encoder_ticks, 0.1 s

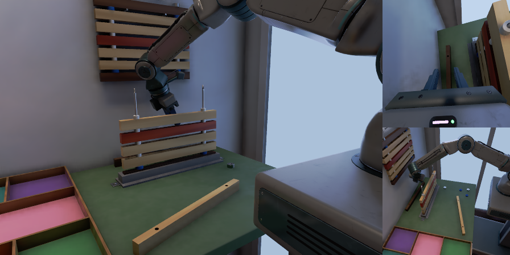R joints -9 60 18 64 -53 64 -47, 740 102 145, 24 -46 -86, -97 -9 -22, 38. Torso joints 580. Base. Camera -103 461 315, 87 -45 -21, -46 -89 -1
1944,2731,2248,2776,1445,2772,1516,38,580,0,0,2048

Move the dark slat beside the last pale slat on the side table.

1962,2783,2253,2754,1423,2725,1551,38,581,0,0,2048
